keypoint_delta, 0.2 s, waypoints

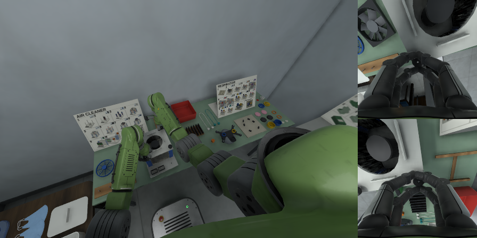R -121 713 489, 0 100 -1, -28 0 96, 0, tips 18 -8 146, 18 0 143, -18 7 147, -18 1 143. L -199 714 278, 0 100 0, 100 0 4, 0, tips 20 2 145, 18 -7 146, -18 -2 144, -18 7 147. Base. Head -21 52. Camera 888, 0 78 62, 100 0 0

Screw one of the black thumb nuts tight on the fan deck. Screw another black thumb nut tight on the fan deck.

R501501503503500496501499504t500526484i500473481m500463473r500530478 L500497500498500510503500492t499509500i500498498m500492501r500503498 B500500500 E500500
